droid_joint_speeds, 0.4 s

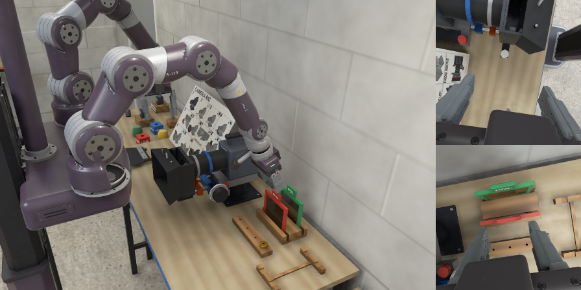R joints -4 34 40 75 -7 9 11, 568 -161 195, 38 0 -93, 0 -100 -1, 58. L joints 26 -2 50 95 24 48 -135, 352 256 305, -1 -34 -94, -100 2 0, 94. Torso joints 851. Base. Camera -12 -923 823, 40 79 -47, 89 -45 1

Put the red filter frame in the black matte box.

[0.00, 0.11, -0.02, -0.11, -0.05, 0.02, 0.04, 0.39, 0.00, -0.05, 0.00, -0.02, -0.02, 0.06, 0.04, 0.00, -0.021, 0.000, 0.000, 0.000]
